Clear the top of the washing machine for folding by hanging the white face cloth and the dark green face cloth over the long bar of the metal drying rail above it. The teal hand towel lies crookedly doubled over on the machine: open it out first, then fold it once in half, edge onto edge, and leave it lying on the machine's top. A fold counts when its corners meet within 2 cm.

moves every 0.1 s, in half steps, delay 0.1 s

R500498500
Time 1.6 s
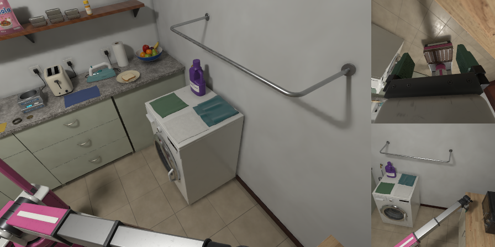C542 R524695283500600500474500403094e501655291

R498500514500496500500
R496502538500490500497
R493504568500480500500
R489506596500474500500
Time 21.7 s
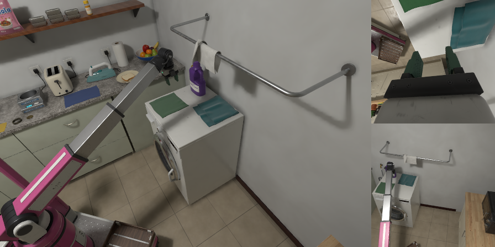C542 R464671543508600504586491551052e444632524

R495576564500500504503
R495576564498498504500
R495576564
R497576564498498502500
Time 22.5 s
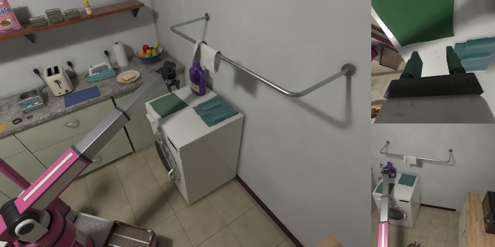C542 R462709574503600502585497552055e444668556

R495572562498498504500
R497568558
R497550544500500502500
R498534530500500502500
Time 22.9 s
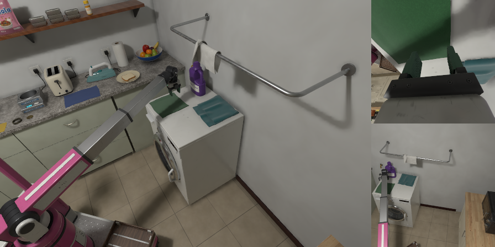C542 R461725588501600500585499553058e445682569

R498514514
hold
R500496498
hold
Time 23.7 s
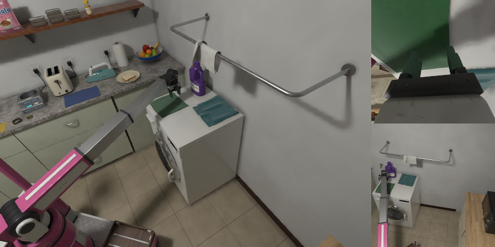C542 R460732591500600500585500553058e445687571

R498548498
R498536498
R500526498
R500520498
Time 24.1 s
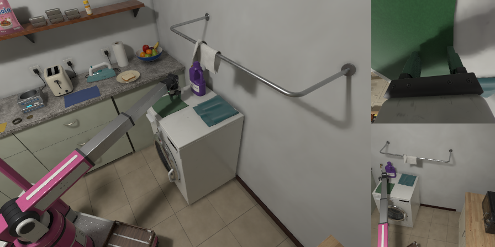C542 R460741591500600500585500553058e444694570

R500518498
R500508498
hold
R500500498500500500490
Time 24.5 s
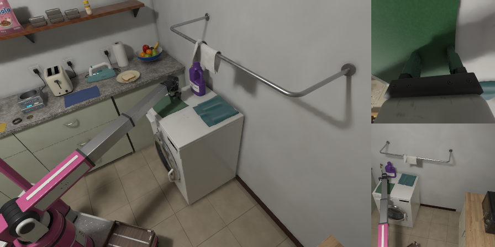C542 R460744591500600500585500553058e444698570

R500500498500500500490
hold
R500500498500500500497
hold
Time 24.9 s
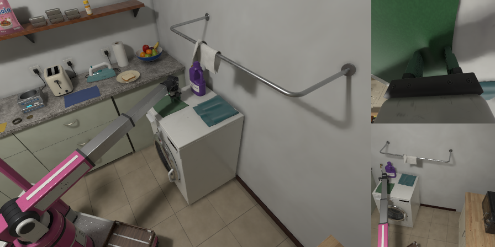C542 R460744591500600500585500553045e444698570

hold
R500500498500500500490
hold
R500500498500500500497
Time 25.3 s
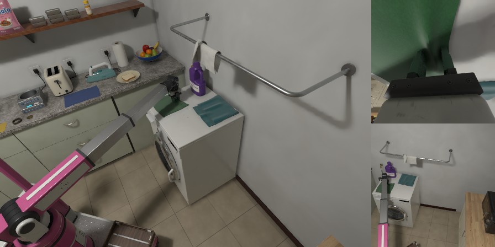C542 R460744591500600500585500553035e444698570

hold
R500500498500500500490
hold
R500500498500500500497
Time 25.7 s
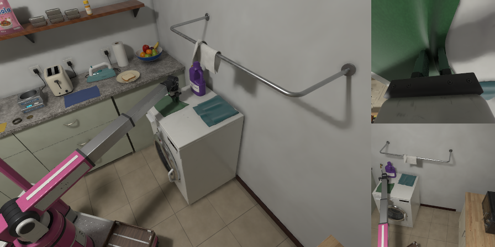C542 R460744591500600500585500553023e444698570

hold
R500500498500500500490
hold
R500500498500500500494
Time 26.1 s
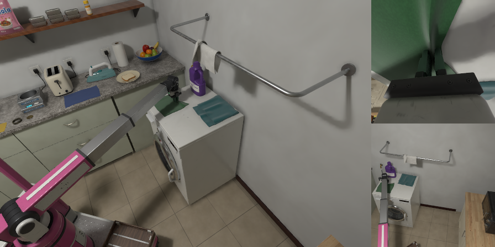C542 R460744591500600500585500553011e444698571

R500500498500500500494
hold
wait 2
R500500496500500500490
hold
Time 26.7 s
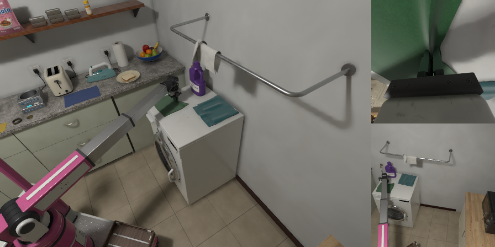C542 R460744591500600500585500553005e444698570

hold
R500500498
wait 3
R498476496502500498500
R496448496504502494500
R496424492504502492500
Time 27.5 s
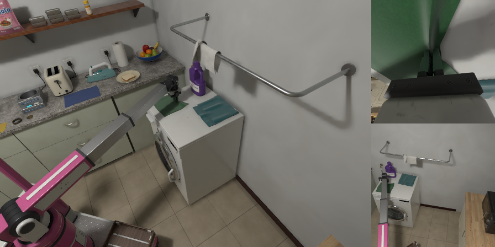C542 R459739590502600501585498553005e443693569

R496412488506500490500
R496402478508500488500
R494398470508502486500
R496396462508502486500
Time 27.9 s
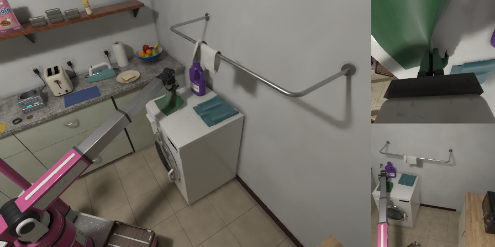C542 R459722587509599506585490552005e439681566

R497398456508502488500
R497398454508502488500
R497398456506502486500
R499398456506502486500
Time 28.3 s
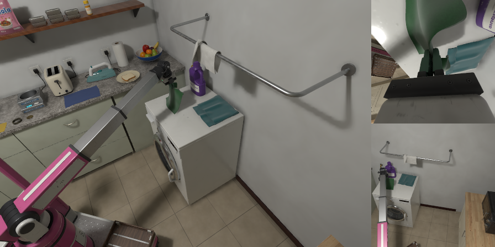C542 R458698577519597511584478550005e433657552

R499396456508500486500
R501396456508500486500
R503394458508502486500
R505394460508502486500
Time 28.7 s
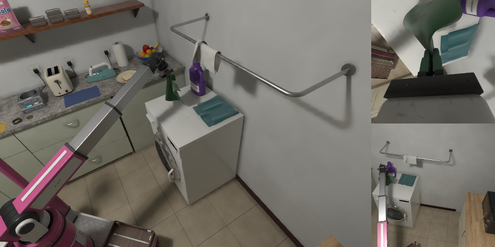C542 R458676568529594517581467548005e428639541

R506394462508502486500
R506394466506500488500
R508392468506500490500
R510392470506500490500
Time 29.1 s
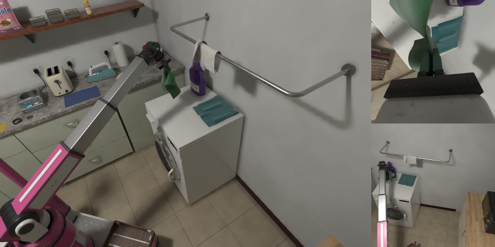C542 R459653561537591521578458545005e426620533

R512390472506500490500
R514390474506500490500
R518392474506500490500
R518390474506500490500
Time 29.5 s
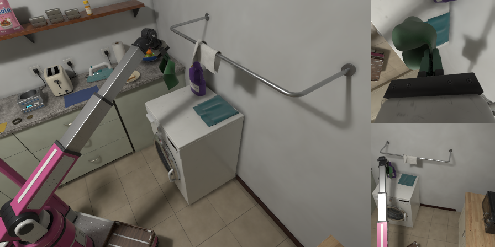C542 R462630556543587525575451544005e427600527

R518390478506502490500
R522390482506500490500
R530394490504500490500
R544402505
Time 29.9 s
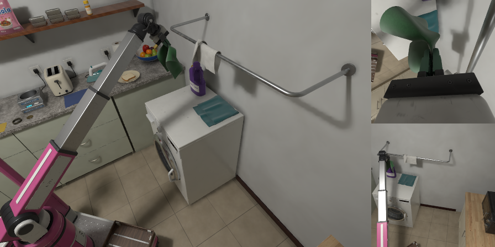C542 R467607552548583528572444542005e429580523

R558410519502500496500
R568424529
R570442535
R570468537
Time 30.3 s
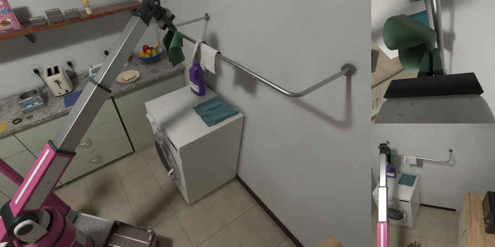C542 R479592558549582528571443541005e438568527

R568486535
R564502531
R556512527
R544522521
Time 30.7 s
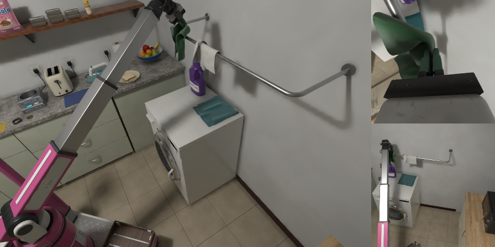C542 R494591567549582529571443541005e455565537

R534530516
R526532510
R520528506
R512514502
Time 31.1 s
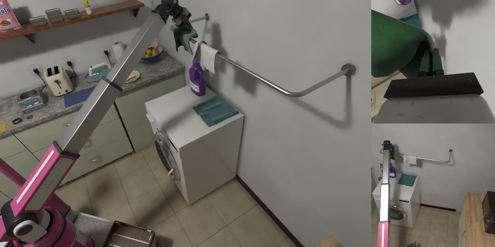C542 R500598570549582529571443541005e460571540

R504504500
hold
hold
hold
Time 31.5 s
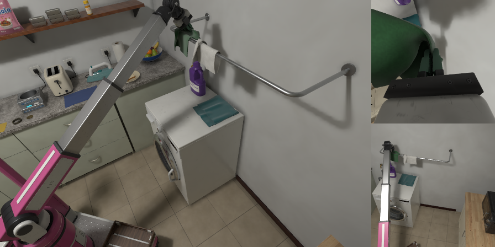C542 R500599570549582529571443541005e461572541

hold
hold
hold
hold
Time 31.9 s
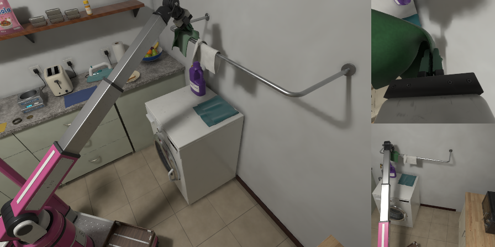C542 R500599570549582529571443541005e461572541

hold
hold
hold
hold
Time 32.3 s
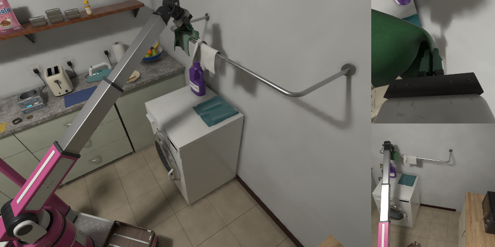C542 R500599570549582529571443541005e461572541

hold
hold
hold
hold
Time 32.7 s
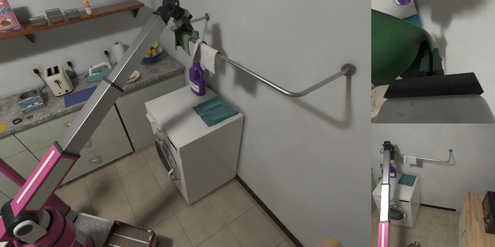C542 R500599570549582529571443541005e461572541

hold
hold
hold
hold
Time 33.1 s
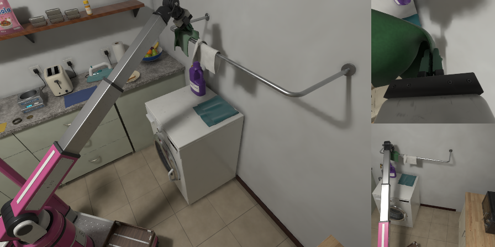C542 R500599570549582529571443541005e461572541

hold
hold
hold
hold
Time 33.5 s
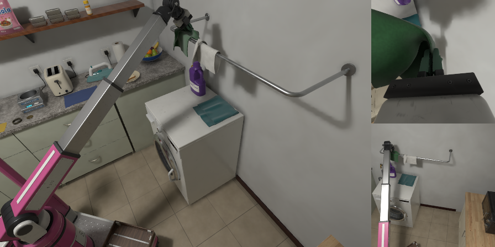C542 R500599570549582529571443541005e461572541

hold
hold
hold
R500496496500500500537
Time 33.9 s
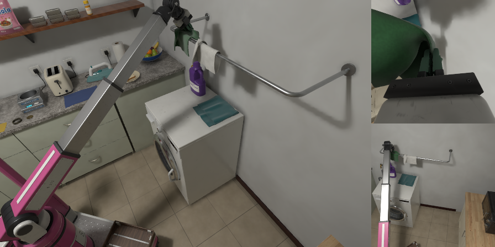C542 R500599570549582529571443541005e461572541

hold
hold
hold
R500494498
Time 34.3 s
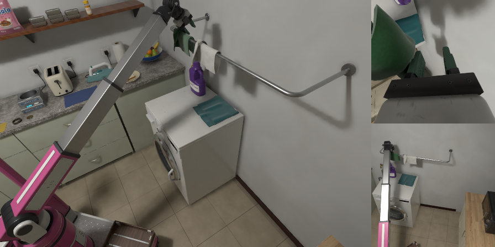C542 R500599570549582528571443541042e461572541

R500476498
R496454496
R488440490
R476438482
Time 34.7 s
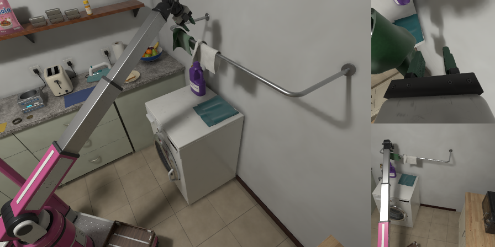C542 R500593570549582529571443541042e461568541

R452454469
R429476457
R417490451
R419496451
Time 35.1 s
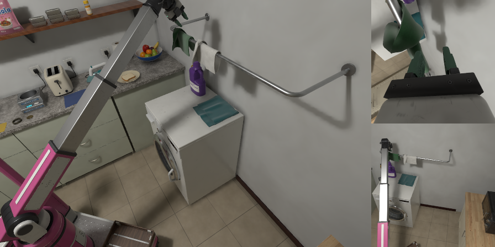C542 R486585562549582529571443541042e447560532

R434498461
R454496473
R478496486
hold
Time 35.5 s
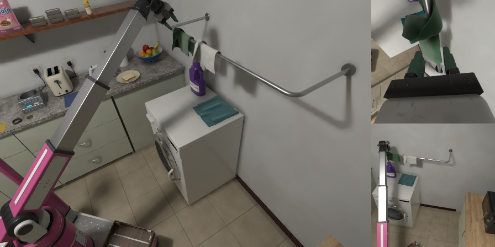C542 R475586556550582529571443541042e437561527

R500498496
hold
hold
hold
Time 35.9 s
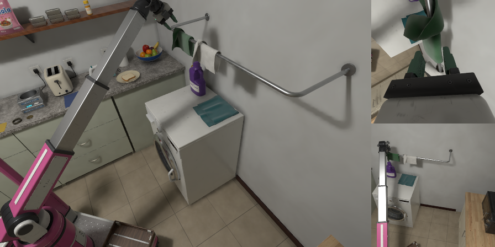C542 R475586556549582529571443541042e437561527

hold
R500496498
R496500494
R484516484500500504500
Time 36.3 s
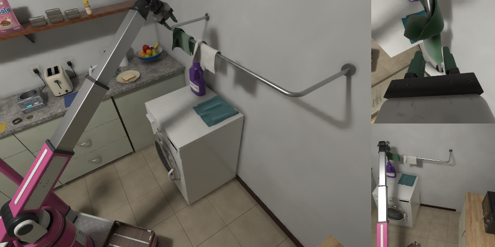C542 R475586556549582529571443541042e437561527

R470536472498500506500
R456556461494500510500
R453572455492500512500
R461584459494500512500
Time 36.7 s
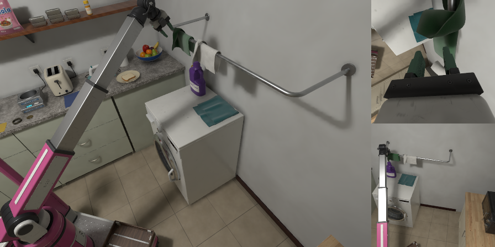C542 R467598548544586525575449543042e431571521

R472594466494500512503
R486600472492500514500
R496602478492500514500
R498600480494500514500
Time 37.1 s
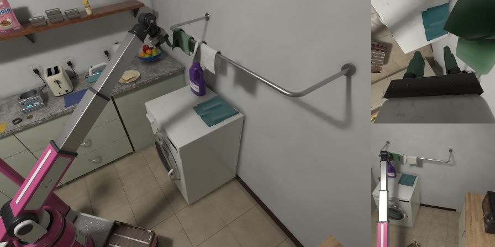C542 R463617543537591521578458546045e430584517

R498602480494500512500
R500602480494500512500
R500602482492500514500
R500600480492500514500
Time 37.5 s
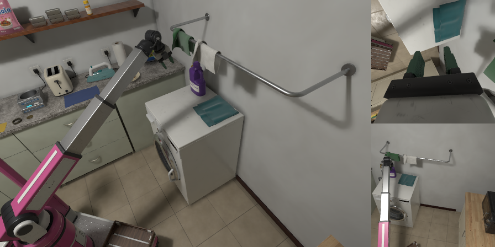C542 R463643539527595516582469548045e434609516

R500602480494500512500
R498602480494500512500
R498602482494500512500
R500602482492500512500
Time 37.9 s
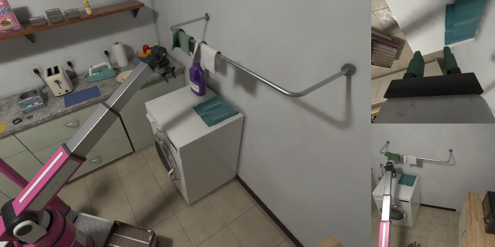C542 R463666536518598511585479549045e438629514

R502600482492500514503
R510600484494500514500
R520598488494500514500
R534592494492500514500
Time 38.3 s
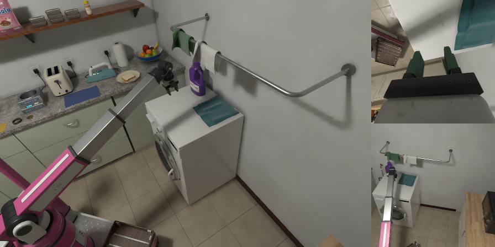C542 R465688533508600505586490550048e444648514

R548586499492500512500
R564578507
R574568513500502502500
R584556517500502502500
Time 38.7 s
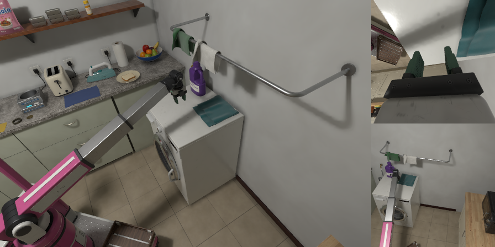C542 R478706535502600501587497550048e458664518

R590544521
R594536525
R594532525500500500500
R596532525
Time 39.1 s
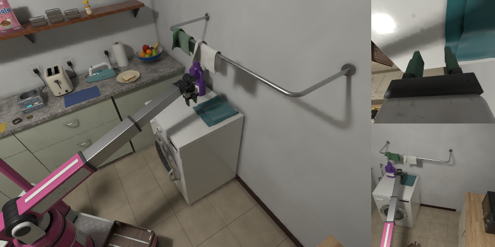C542 R498716540501600501587498550048e478672524

R598530525500500502503
R596530527
R594532527498502500500
R592530525498502500500
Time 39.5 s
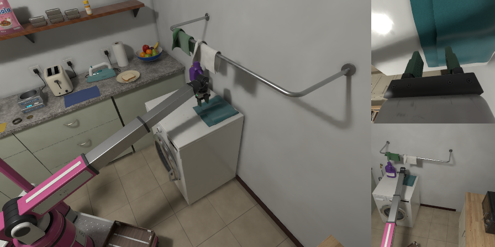C542 R519723547500600500587500549051e499679531

R584524521
R564518515
R540512511
R518504504
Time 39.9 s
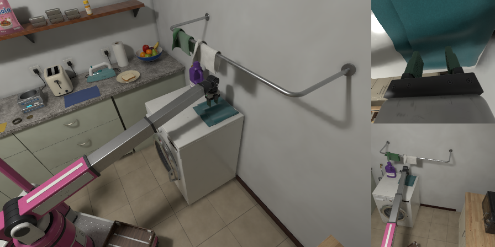C542 R533728551500600500587500549051e513683536

hold
hold
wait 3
R498496500
hold
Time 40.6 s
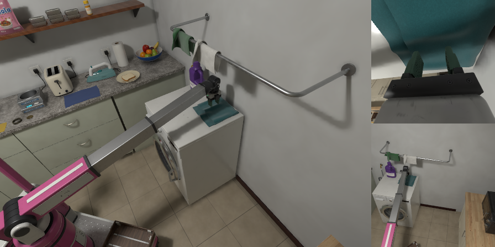C542 R533728551500600500587500549051e513684536

hold
hold
R496520496
R494542496500502502500
R494548496
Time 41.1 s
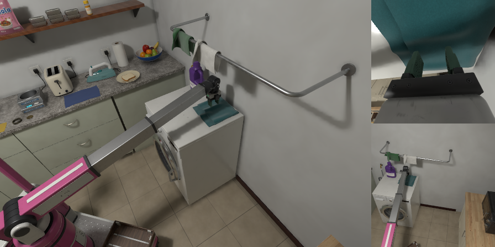C542 R533732551500600500587500549051e512688536

R496542496
R498536496
R498526498
R496514496
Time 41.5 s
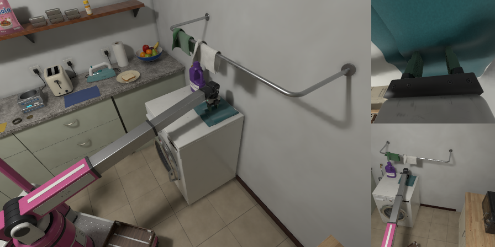C542 R532741551499600500588501548051e512696536

R488506492500500500497
R472502482500500500509
R458500473
R448500469
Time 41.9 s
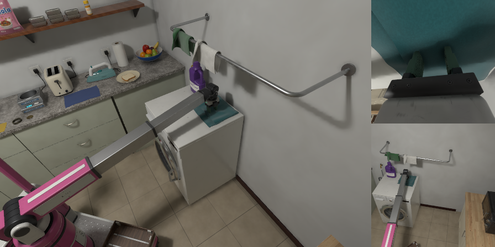C542 R528743549500600500588500548048e507697532

R446500469
R446500469
R446500467
R446498467500498500500
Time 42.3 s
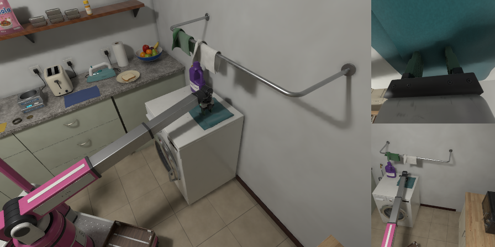C542 R517743543500600500588500548050e496697526

R446500467
R448500467
R448498467
R446500467
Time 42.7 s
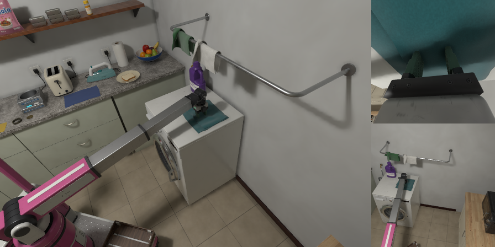C542 R506743536500600500587500549050e485697520

R446500467
R446498467
R448500469
R448500469
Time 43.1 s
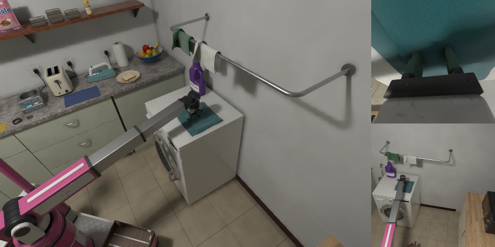C542 R495743530500600500587500549050e474697513

R446500467
R446500467500498500500
R446498467
R446498469
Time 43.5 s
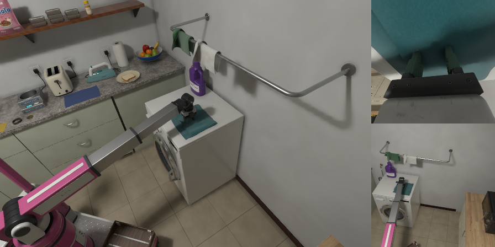C542 R485743523500600500587500550050e463697507

R446500469
R448500469
R448498469
R448498469
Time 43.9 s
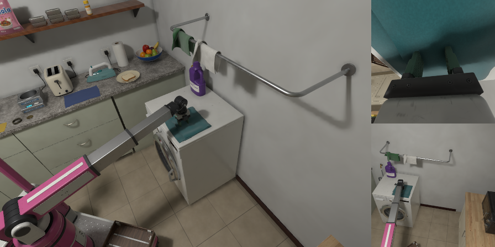C542 R474743517500600500587500550050e452697500

R448498467500498502500
R448498467
R448498469
R452498473
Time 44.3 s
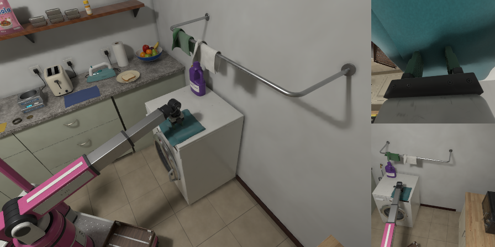C542 R463743511500600500586500550050e442698494

R462498476
R478498484
hold
hold
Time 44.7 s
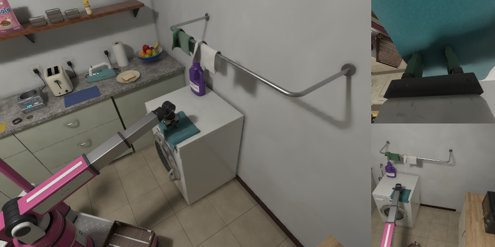C542 R456743507500600500586500550050e437698491

hold
hold
hold
hold
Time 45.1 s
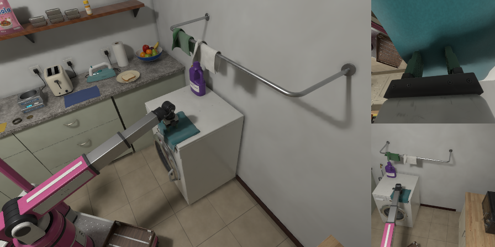C542 R456743507500600500586500550050e437698491

hold
hold
hold
hold
